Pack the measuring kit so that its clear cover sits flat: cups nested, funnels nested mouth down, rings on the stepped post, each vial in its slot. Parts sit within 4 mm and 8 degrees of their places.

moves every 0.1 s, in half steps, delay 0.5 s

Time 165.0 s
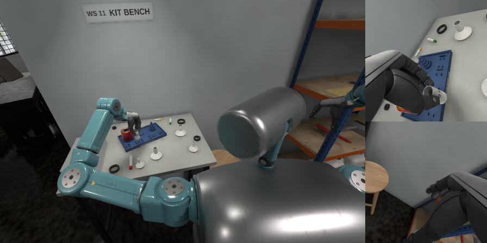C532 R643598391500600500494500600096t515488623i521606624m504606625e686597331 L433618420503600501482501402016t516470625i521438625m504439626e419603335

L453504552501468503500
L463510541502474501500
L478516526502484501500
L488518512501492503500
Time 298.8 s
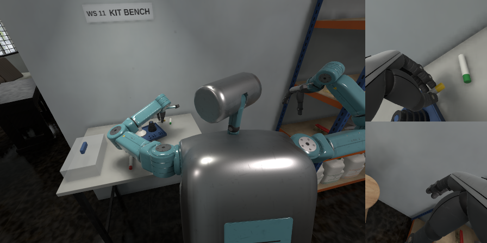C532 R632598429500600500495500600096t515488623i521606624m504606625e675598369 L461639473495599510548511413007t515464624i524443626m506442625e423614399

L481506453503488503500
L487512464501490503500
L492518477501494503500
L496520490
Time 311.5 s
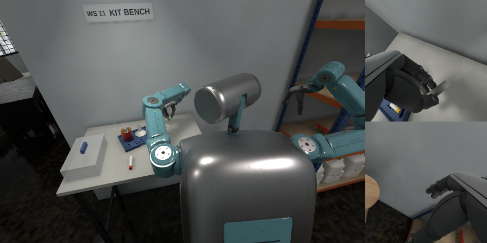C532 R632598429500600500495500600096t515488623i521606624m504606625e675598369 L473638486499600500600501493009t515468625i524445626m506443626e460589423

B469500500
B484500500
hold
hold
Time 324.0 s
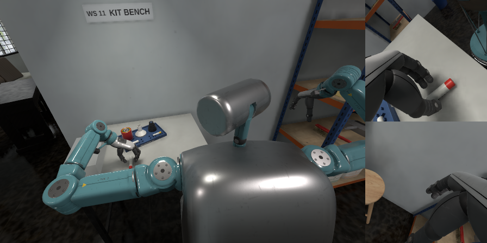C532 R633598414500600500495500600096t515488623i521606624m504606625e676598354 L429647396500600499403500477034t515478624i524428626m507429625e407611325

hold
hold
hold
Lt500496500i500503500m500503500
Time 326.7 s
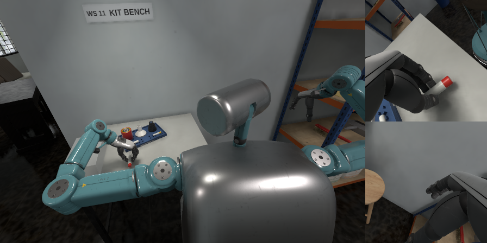C532 R633598414500600500495500600096t515488623i521606624m504606625e676598354 L429643396500600499404500473011t515468624i524442626m507441625e407610325

L507500529503462497500
L507502531503462497500
L507500529503462497500
L509500530503462497500
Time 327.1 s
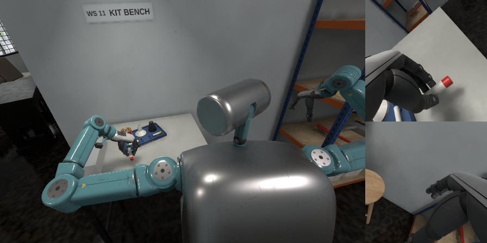C532 R633598414500600500495500600096t515488623i521606624m504606625e676598354 L430638402503600500413502451011t515468624i524442626m507441625e407610325

L509498530505464498500
L509498530505464498500
L508498532505462498500
L508498532505462498500
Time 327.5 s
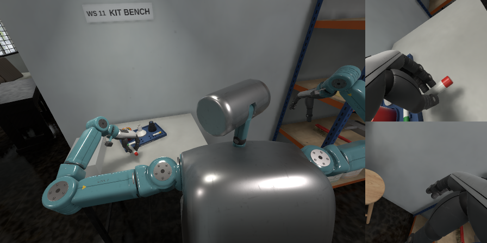C532 R633598414500600500495500600096t515488623i521606624m504606625e676599355 L432638409505600502430505429011t515468624i524442626m507441625e407611324

L510500532505462498500
L511500531505462498500
L509500530504462500500
L509500530504462500500
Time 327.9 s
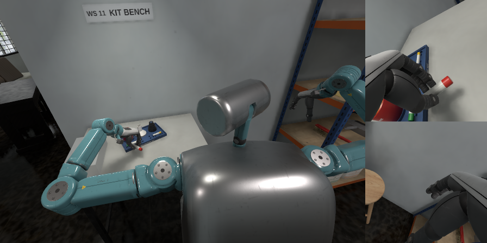C532 R633598414500600500495500600096t515488623i521606624m504606625e676599355 L433638415505600507452508413011t515468624i524442626m507441625e407610324

L509500530504462500500
L509500530504462500500
L509498530504462500500
L509498530506464500500
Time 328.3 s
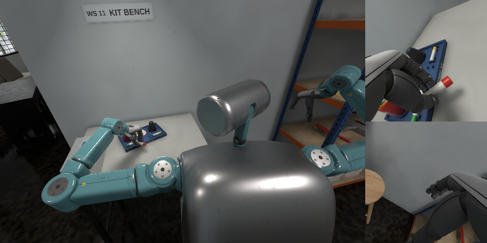C532 R633598414500600500495500600096t515488623i521606624m504606625e676599355 L435638422504599511479512403011t515468624i524442626m507441625e406609327

L509498530506462500500
L508500532504462500500e505474556
L508500532504462502500
L507504529504464502500e510472565
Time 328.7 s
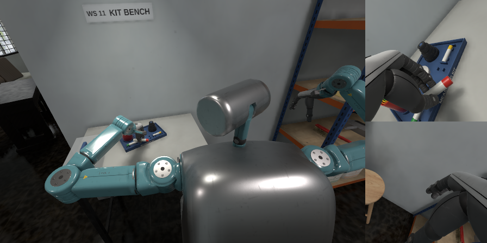C532 R633598414500600500495500600096t515488623i521606624m504606625e676599355 L437638429500599515506515401011t515468624i524442626m507441625e406606335

L505514530504466502500
L501518529504470502500
L499522517502480501500
L498520510499488502500
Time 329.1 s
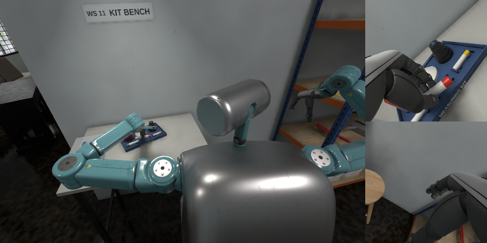C532 R633598414500600500495500600096t515488623i521606624m504606625e676598354 L439638435495598518533518407011t515468624i524442626m507441625e406601346

L498512504
hold
hold
hold
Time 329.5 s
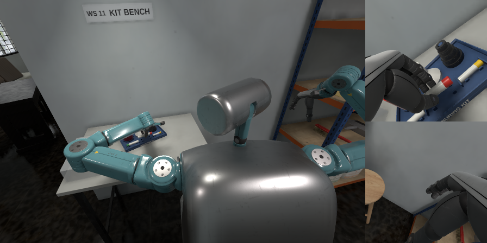C532 R633598414500600500495500600096t515488623i521606624m504606625e676598354 L439641441490598518553521418011t515468624i524442626m507441625e409598357

L500502500501500498500i499505498m500503499
L500504500503500497500
L499506502
L499508502501500498500
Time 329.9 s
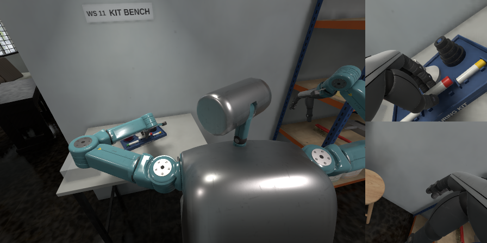C532 R633598414500600500495500600096t515488623i521606624m504606625e676598354 L439643442489598517556521420011t515468624i524442626m507441625e409598359

L499504502501500498500
hold
hold
hold
L500502500
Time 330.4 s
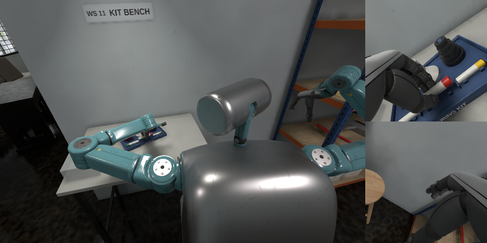C532 R633598414500600500495500600096t515488623i521606624m504606625e676598354 L439644442490598519556521420011t515468624i524442626m507441626e409599358

L500504500
L500506500
L498506499
L498504499500498500500
L500502500
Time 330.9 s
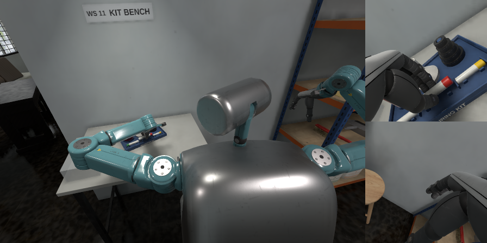C532 R633598414500600500495500600096t515488623i521606624m504606625e676598354 L439644442491598519556521420011t515468624i524442626m507441626e409599358

hold
hold
L500502500
L500504500
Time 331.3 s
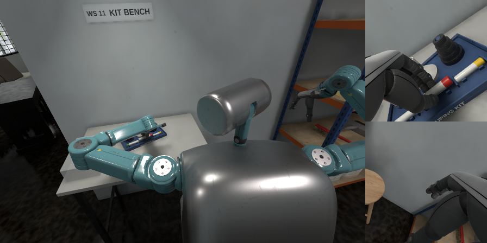C532 R633598414500600500495500600096t515488623i521606624m504606625e676598354 L439645442491598519557521420011t515468624i524442626m507441626e409599358

L500504500
L500504500
L500504500
L502504501
L502504501
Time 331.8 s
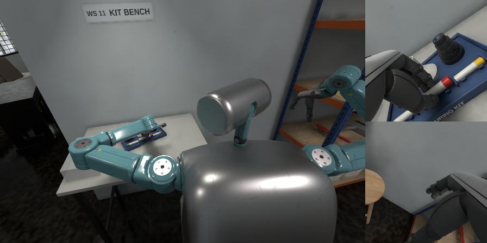C532 R633598414500600500495500600096t515488623i521606624m504606625e676598354 L439646442491598519557521421011t515468624i524442626m507441626e409599358

hold
hold
Lt501496499i499503499m500502499
Lt500501500i500501500m500501500
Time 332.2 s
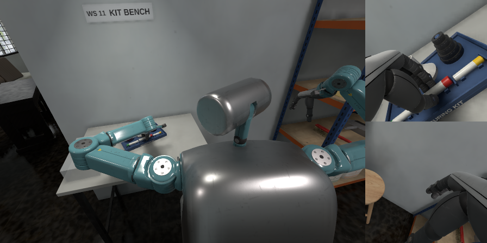C532 R633598414500600500495500600096t515488623i521606624m504606625e676598354 L439646442491598519557521421011t515468624i524442626m507441626e409599358

Li500499500m500499500
Lt500502500i500498500m500498500
Lt500503500i500498500m500498500
Lt500504500i500498499m500497499
Lt500506501i500497500m500496500
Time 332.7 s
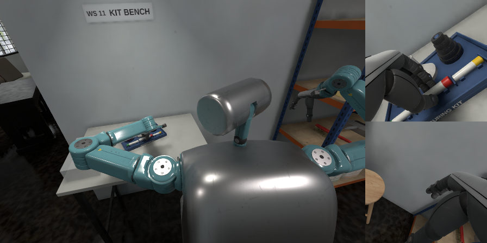C532 R633598414500600500495500600096t515488623i521606624m504606625e676598354 L439646443491598519557521421012t515468624i524442626m507440626e409599358

Lt500507501i500497500m500497500
Lt500507501
Lt500508501
hold
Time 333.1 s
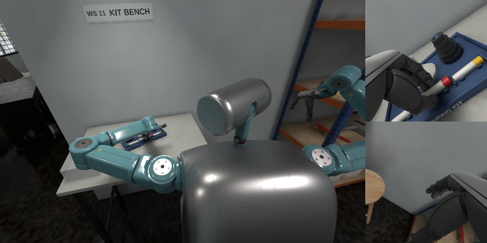C532 R633598414500600500495500600096t515488623i521606624m504606625e676598354 L439646443491598519557521421015t515469624i524439626m507438626e409599358

Lt500507501
Lt500507501
hold
hold
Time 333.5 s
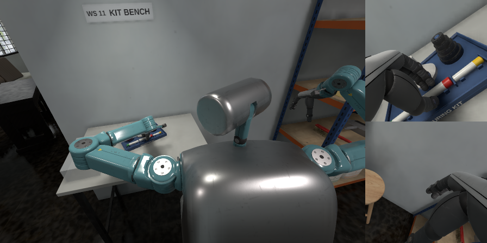C532 R633598414500600500495500600096t515488623i521606624m504606625e676598354 L439646443491598519557521421021t515472624i524436626m507435626e409599358

L501496498
L502486496500498500500t500506501
L502470496500496500500t500503501
L504456495500494500500t500496500i500498500m500499500e501480503
L504448495500494500500t500494500
L503444497500494500500t500497500i500496500m499496500
L499442508498488499500t500505500i500491500m499491500
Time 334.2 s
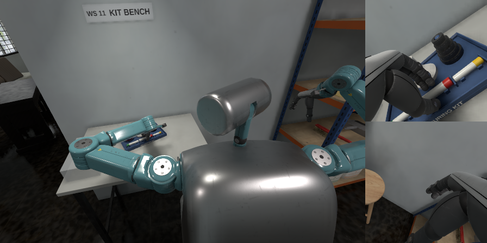C532 R633598414500600500495500600096t515488623i521606624m504606625e676598354 L439645442491598519558521421027t515478625i524436626m507435626e409599358

L493444521494478498500t500509500i500490500m500490500
L488456534493470495500
L482468544492466494500e531466556
L478478547492464494500
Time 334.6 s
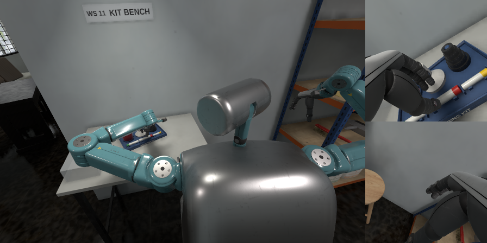C532 R633598414500600500495500600096t515488623i521606624m504606625e676598354 L440634441490598519561521424025t515474625i524434626m507434626e410595359

L479480550492464492500
L479484550492464492500
L479484550494464493500
L480484548495464491500
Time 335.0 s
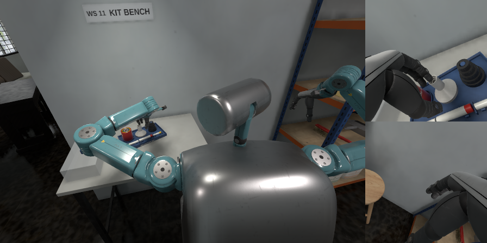C532 R633598414500600500495500600096t515488623i521606624m504606625e676598354 L437625448490599512576515436043t515482625i524424626m507424626e415589369

L481486546495466491500e554482553
L482490538496470494500
L486490529500478496500
L491496516501488498500
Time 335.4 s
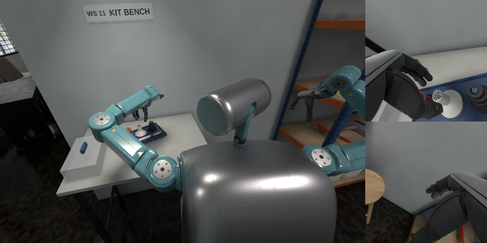C532 R633598414500600500495500600096t515488623i521606624m504606625e676598354 L433621458494600504591507459044t515483625i524424626m507424626e424585382

hold
L499500502
hold
hold
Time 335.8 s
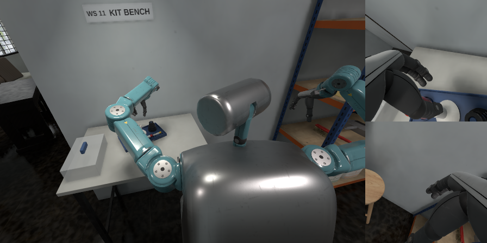C532 R633598414500600500495500600096t515488623i521606624m504606625e676598354 L430619466500600500598500479044t515483625i524424626m507424626e434582391

B500500501
B500500508
B500500522
B500500538
B500500551
B500500561
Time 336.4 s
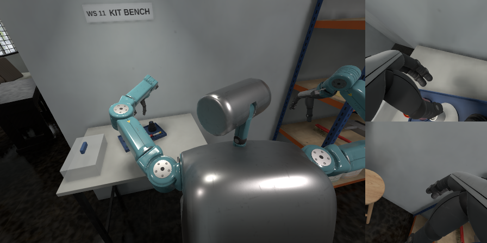C532 R633598414500600500494500600096t515488623i521606624m504606625e676598354 L429618467500600500598500481044t515483625i524424626m507424626e435582392

B500500566
B500500568
B500500565
B500500559
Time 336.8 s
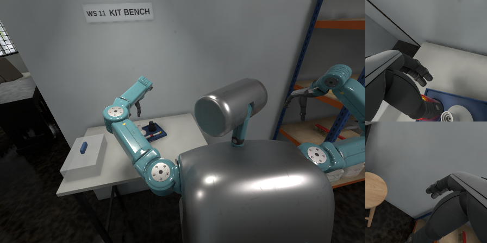C532 R623598421500600500486500599096t515488623i521606624m504606625e670598368 L416618457499600500599501489044t515483625i524424626m507424626e427582380

B500500549
B500500536
B500500521
hold
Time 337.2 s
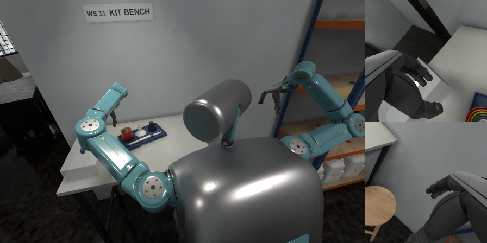C532 R598598435500600500466500594096t515488623i521606624m504606625e654598393 L387618427499600500600500510044t515483625i524424626m507424626e413582354

hold
hold
hold
hold
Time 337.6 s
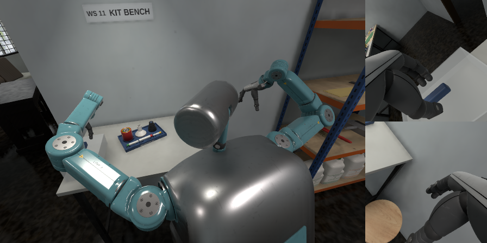C532 R579598441500600500454500589096t515488623i521606624m504606625e643598405 L372619405500600500597500523044t515483625i524424626m507424626e408582338

L498510499
L499522497
L496530498
L496532498500498500500
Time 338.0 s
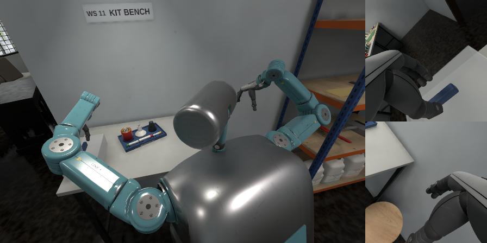C532 R579598441500600500453500588096t515488623i521606624m504606625e643598405 L372618404499600500597501524044t515483625i524424626m507424626e409582339

L496530498
L498528499
L498524499
L500520500
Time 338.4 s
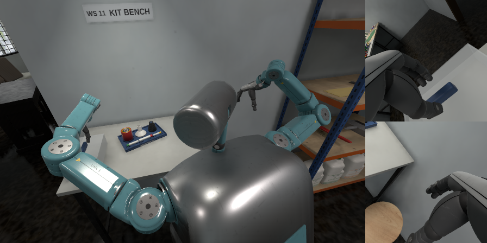C532 R579598441500600500453500588096t515488623i521606624m504606625e643598405 L371622404499600500597501524044t515483625i524424626m507424626e408584338

L500512500
hold
hold
hold
